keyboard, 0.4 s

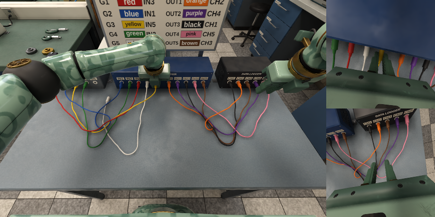R 321 317 312, 0 94 35, 100 0 1, 23. L -32 421 444, 0 95 32, 100 0 1, 12. Base. Head 0 53. Camera 471, 0 80 60, 100 0 0

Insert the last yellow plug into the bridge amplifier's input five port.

L> s2 x12
